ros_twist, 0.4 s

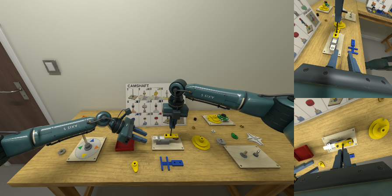R 500 -135 956, -1 0 -100, -6 -100 0, 4. L 457 9 925, 0 -85 -53, -100 0 0, 30. Base. Camera 120 -1 1313, 89 -1 -46, -1 -100 0

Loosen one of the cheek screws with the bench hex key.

right_twist: {linear: {x: 0.000, y: 0.001, z: -0.003}, angular: {x: 0.00, y: 0.01, z: 0.61}}
right_gripper: {position: 0.000}
left_twist: {linear: {x: 0.000, y: 0.000, z: 0.000}, angular: {x: 0.00, y: 0.00, z: 0.00}}
left_gripper: {position: 0.030}
cmd_vel: {linear: {x: 0.000, y: 0.000}, angular: {z: 0.000}}
